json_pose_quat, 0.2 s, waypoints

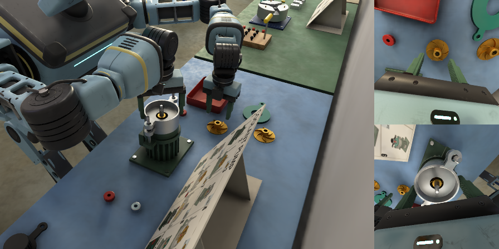R 415 -25 163, 0 0 -100, -75 -66 0, 99. L 514 170 69, -1 -1 -100, 100 1 -1, 60. Base. Camera 793 -614 707, -34 68 -65, 88 47 3
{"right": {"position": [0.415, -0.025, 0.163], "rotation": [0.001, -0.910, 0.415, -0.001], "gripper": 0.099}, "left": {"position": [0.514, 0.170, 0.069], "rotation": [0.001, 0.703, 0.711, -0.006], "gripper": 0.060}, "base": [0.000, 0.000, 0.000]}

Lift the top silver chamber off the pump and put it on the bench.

{"right": {"position": [0.415, -0.025, 0.176], "rotation": [0.002, -0.913, 0.408, -0.001], "gripper": 0.090}, "left": {"position": [0.515, 0.170, 0.068], "rotation": [-0.002, 0.700, 0.715, -0.006]}}
